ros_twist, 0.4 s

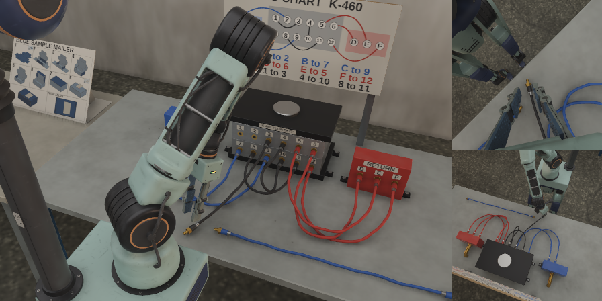R 315 41 938, -23 13 -96, 51 86 0, 31. Base. Camera -427 -351 1782, 74 29 -61, 37 -93 0

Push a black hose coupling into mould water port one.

twist: {linear: {x: 0.008, y: 0.001, z: -0.064}, angular: {x: -0.13, y: -0.21, z: 0.00}}
gripper: {position: 0.031}
cmd_vel: {linear: {x: 0.000, y: 0.000}, angular: {z: 0.000}}
